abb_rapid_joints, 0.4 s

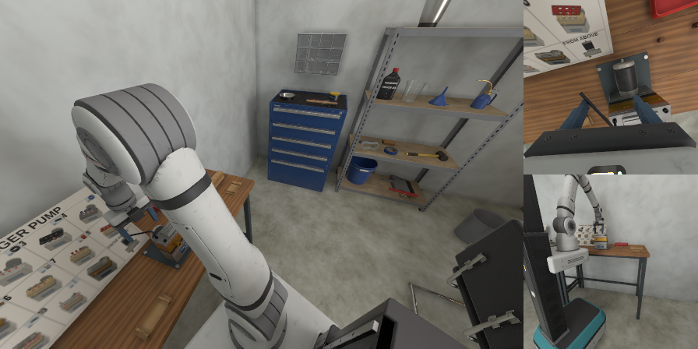R joints -10 17 113 1 51 -1, 510 80 967, -1 0 -100, 18 -98 -1, 81. Torso joints 455. Base. Head -51 40. Camera -24 85 1496, 48 -59 -64, -77 -63 0
MoveAbsJ [-9.8,16.8,112.9,0.5,51.0,-0.8], vmax, fine, tool0;
g_MoveTo 80.6;
Set_torso [455.0];
Set_base [0.0,0.0,0.0];
Set_head [-50.8,40.1];

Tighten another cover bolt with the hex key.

MoveAbsJ [-7.9,16.9,112.5,0.4,50.5,7.2], vmax, fine, tool0;
g_MoveTo 79.8;
Set_base [0.0,0.1,0.0];
